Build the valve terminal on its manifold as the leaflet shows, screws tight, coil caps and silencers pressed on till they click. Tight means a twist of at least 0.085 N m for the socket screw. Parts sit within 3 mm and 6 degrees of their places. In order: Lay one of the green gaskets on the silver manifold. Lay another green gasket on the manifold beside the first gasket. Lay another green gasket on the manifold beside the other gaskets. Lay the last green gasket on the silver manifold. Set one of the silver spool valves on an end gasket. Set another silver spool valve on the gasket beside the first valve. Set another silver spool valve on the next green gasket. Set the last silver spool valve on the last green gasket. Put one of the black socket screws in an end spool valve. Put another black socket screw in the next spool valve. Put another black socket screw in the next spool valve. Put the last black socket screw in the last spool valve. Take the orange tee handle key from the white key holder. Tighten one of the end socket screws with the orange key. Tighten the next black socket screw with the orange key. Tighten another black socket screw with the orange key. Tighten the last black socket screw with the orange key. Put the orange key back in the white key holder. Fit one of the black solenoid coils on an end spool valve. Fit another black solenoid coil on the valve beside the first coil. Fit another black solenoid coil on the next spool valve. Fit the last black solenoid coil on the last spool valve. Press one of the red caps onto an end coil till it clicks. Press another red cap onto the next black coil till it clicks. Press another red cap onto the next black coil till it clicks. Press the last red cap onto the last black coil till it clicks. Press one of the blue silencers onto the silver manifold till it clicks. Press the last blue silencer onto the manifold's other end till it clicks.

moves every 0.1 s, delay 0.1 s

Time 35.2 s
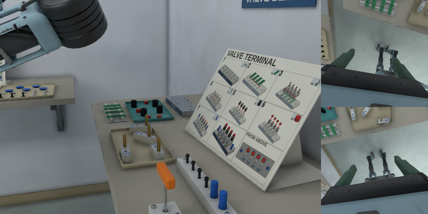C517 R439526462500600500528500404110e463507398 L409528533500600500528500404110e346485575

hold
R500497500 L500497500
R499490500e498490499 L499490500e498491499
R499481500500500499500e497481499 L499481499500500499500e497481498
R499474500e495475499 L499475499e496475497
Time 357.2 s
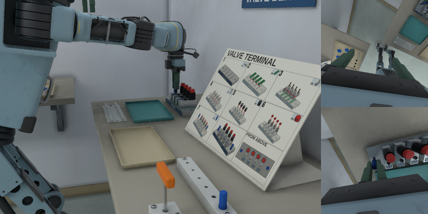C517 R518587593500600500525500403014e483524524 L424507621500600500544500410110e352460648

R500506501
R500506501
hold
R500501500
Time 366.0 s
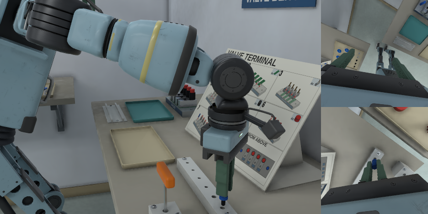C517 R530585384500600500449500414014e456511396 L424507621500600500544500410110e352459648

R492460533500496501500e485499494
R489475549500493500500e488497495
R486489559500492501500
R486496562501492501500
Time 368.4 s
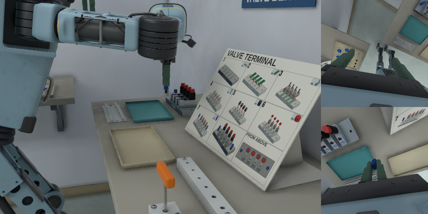C517 R508568528499600499512499401014e501521452 L424507621500600500544500410110e352459648

R546508533501492499500
R542518525501493499500
R530529516500495499500
R518536509500498499500
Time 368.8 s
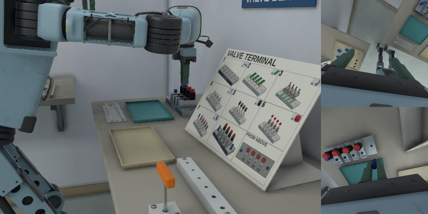C517 R525571543499600500524500403014e503521470 L424507621500600500544500410110e352459648

R509535503
R504528499
R501515499
hold
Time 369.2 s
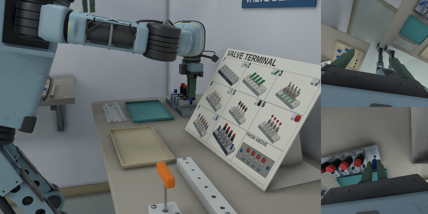C517 R530585546500600500525500403014e502527474 L424507621500600500544500410110e352459648

hold
hold
hold
R500503499500500501500
R500505499
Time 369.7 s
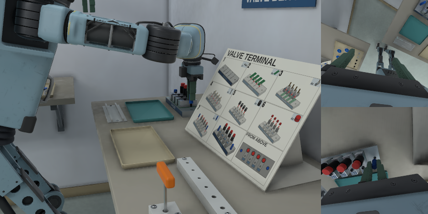C517 R530586546500600500525500403014e502527474 L424507621500600500544500410110e352459648

R500506500
R500506500
R500506500
R500505500
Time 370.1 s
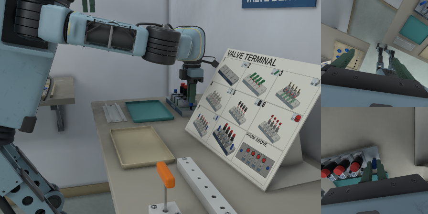C517 R530589546499600500525500403014e502529474 L424507621500600500544500410110e352459648

R500503500
hold
hold
hold
R500503500
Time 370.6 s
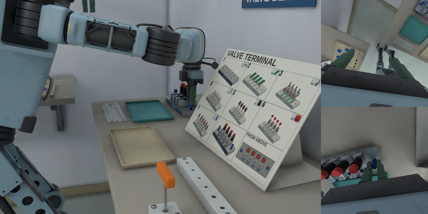C517 R530590546499600500525500403014e502529474 L424507621500600500544500410110e352459648

R500506499
R499507500
R499505500
R499503500
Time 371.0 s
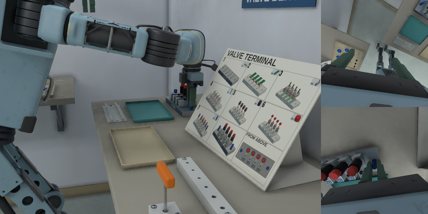C517 R530592546500600500525500403014e501530474 L424507621500600500544500410110e352459648

hold
hold
R500503500
hold
R499503500
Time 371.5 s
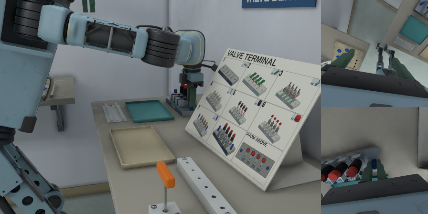C517 R530592546499600500525500403014e501530475 L424507621500600500544500410110e352459648

hold
hold
R500500500
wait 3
R500500500500500500515
R500500500500500500512
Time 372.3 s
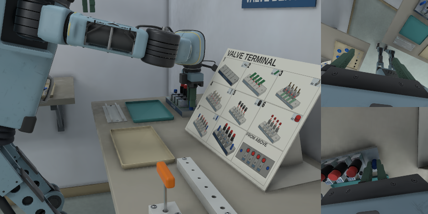C517 R530592546499600500525500403014e501530475 L424507621500600500544500410110e352459648

hold
hold
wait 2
R501482499
R501462499
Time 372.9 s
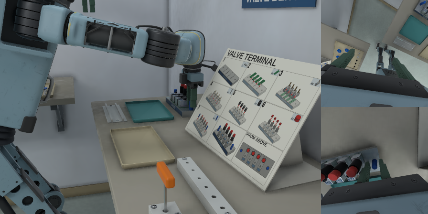C517 R530592546499600500525500403026e501530475 L424507621500600500544500410110e352459648

R499446500
R493443499500500501515
R481450495
R469463491499500500515
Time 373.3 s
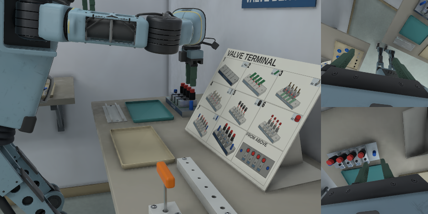C517 R529569545499600501525501403041e503521473 L424507621500600500544500410110e352459648

R468478491
R473487493
R485496496500500501500
R495499499
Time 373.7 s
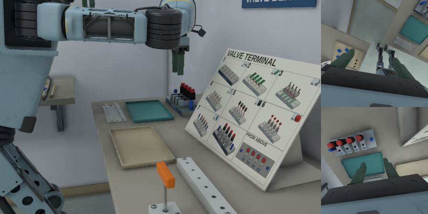C517 R516560542500600500525500403050e503517467 L424507621500600500544500410110e352459648

hold
hold
hold
hold
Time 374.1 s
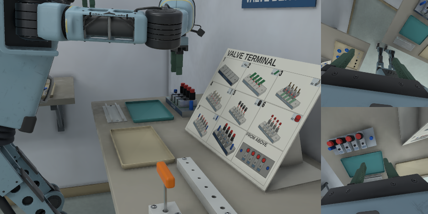C517 R516560542499600500525500403050e503517467 L424507621500600500544500410110e352459648

hold
hold
hold
hold
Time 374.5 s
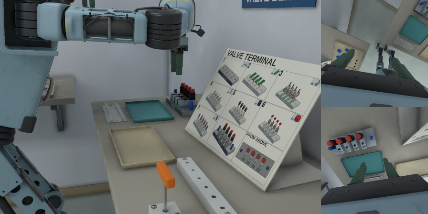C517 R516560542499600500525500403050e503517467 L424507621500600500544500410110e352459648

done
